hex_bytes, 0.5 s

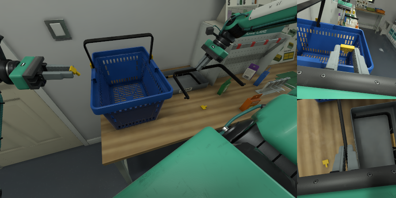R 252 323 533, -50 86 -7, -29 -9 95, 5. L -255 217 334, 94 18 29, 30 0 -95, 27. Camera 1383, 0 72 70, 100 0 0

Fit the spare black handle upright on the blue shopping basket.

B7EA3A48664F7FD706FFF7FE7FC800800800800FFD
